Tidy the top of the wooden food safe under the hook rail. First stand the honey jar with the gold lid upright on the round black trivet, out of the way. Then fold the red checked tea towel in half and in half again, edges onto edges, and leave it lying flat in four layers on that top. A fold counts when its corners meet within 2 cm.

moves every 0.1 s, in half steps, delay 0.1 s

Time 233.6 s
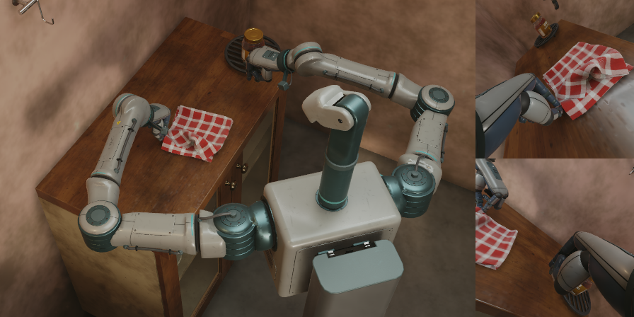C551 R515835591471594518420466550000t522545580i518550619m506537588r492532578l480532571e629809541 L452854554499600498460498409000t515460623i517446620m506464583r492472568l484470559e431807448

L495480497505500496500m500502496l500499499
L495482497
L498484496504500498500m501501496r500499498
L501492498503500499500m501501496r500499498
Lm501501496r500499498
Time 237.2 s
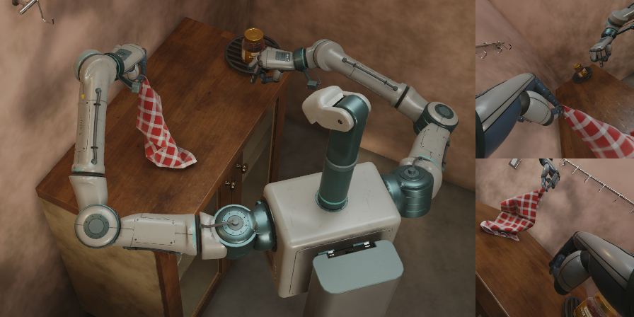C551 R517832585446584504416446508000t522545580i518550619m506537588r492532578l480532571e634821538 L445791550512595528464531412000t515459623i517446621m507467571r492471564l483469556e431799444

R500500493500488504500 L510452495505500499500
R499502495500488504500 L510454495505500499500
R497502493501488503500 L510456495504500498500e500494516
R496500495501490503500e487510499 L510458495504500498500
R498500496500490504500 L510460495504500498500
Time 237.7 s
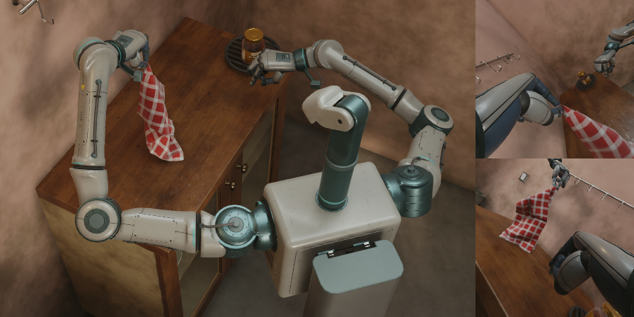C551 R516832583442581498419442497000t522545580i518550619m506537588r492532578l480532571e631824538 L449777548513594532465535413000t515459623i517446621m507467571r492471564l483469556e432796448

R499504495498490503500 L510458495505500499500
R499500495499490502500 L512462496505500499500
R498500496499492502500 L510464495505500499500
R496500495499492502500 L509466493504500498500
R497500493501492503500 L509470493504500498500
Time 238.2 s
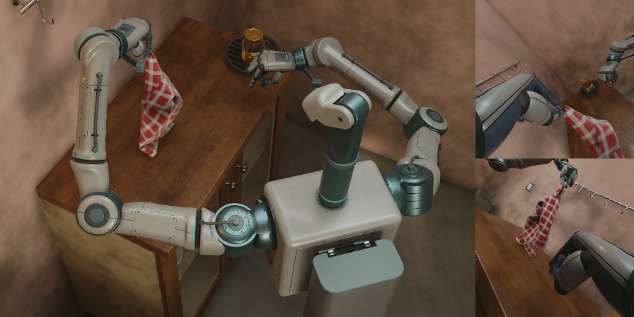C551 R515832582440580492421440491000t522545580i518550619m506537588r492532578l480532571e628826538 L451767547514592536465539415000t515459623i517446621m507467571r492471564l483469556e432794450

R498500496501492503500 L508472495
R498502496499494502500 L508474495503500499500
R498500496499494502500 L509478496
L505488499503500499500
L500496500
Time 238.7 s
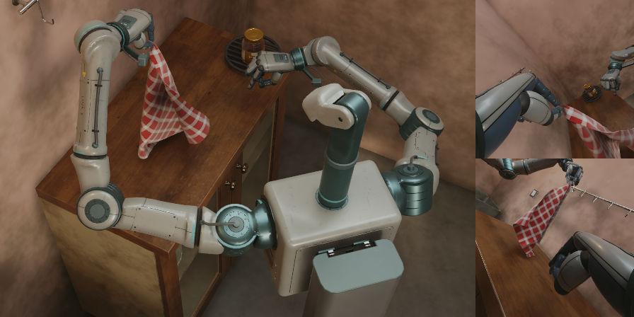C551 R515832580439579488423438486000t522545580i518550619m506537588r492532578l480532571e626827539 L453759546515591539466542416000t515459623i517446621m507467571r492471564l483469556e433791452

hold
hold
hold
hold
hold
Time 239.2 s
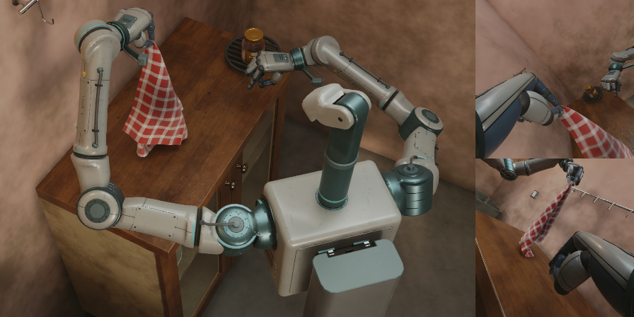C551 R515832580439579488423438485000t522545580i518550619m506537588r492532578l480532571e626827539 L453759546516591539466542416000t515459623i517446621m507467571r492471564l483469556e433791452

R501498498
hold
R500500500
hold
hold
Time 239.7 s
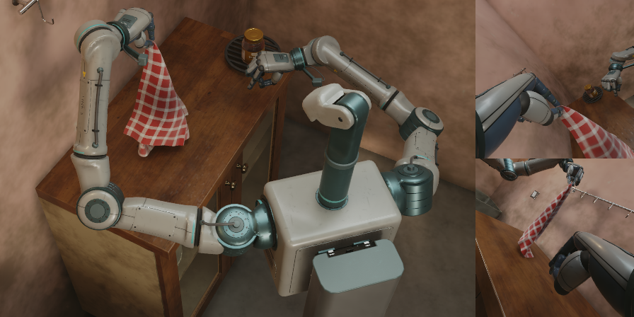C551 R515832580439579488423438485000t522545580i518550619m506537588r492532578l480532571e626827539 L453759546516591539466542416000t515459623i517446621m507467571r492471564l483469556e433791452

hold
hold
hold
hold
hold
